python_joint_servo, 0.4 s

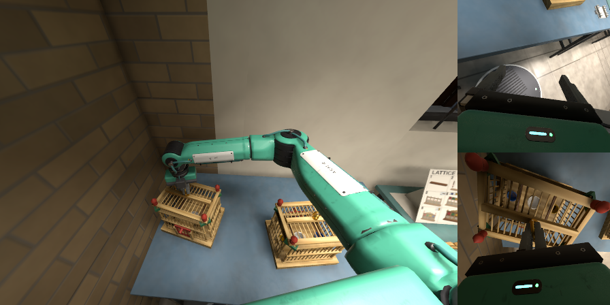R joints 83 5 -95 84 -97 84 -99, 553 97 268, 1 0 -100, -1 -100 0, 6. L joints -45 31 -43 131 4 -36 3, 114 16 88, 30 -67 -69, -70 -64 32, 110. Torso joints 771. Base. Head -10 40. Camera 137 -13 812, 75 -13 -65, -17 -98 0
right.servo_j([1.441, 0.083, -1.653, 1.471, -1.701, 1.463, -1.736])
right.gripper.move(0.006)
left.servo_j([-0.783, 0.534, -0.756, 2.293, 0.073, -0.622, 0.044])
left.gripper.move(0.110)
torso.move(0.771)
base.move(0.000, 0.000, 0.000)
head.move(-0.176, 0.700)

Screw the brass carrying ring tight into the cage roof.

right.servo_j([1.414, 0.086, -1.619, 1.473, -1.731, 1.490, -0.841])
right.gripper.move(0.000)
